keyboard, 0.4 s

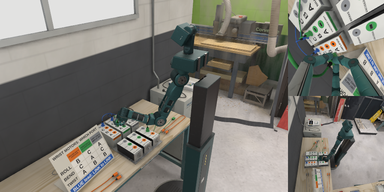R -216 1016 1408, -34 89 29, -23 22 -95, 11, tips 0 -18 152, -2 -1 148, -18 11 151. Base. Camera 1252, -1 48 88, 100 2 0

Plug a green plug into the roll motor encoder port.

> x11 B -29 0 0.0
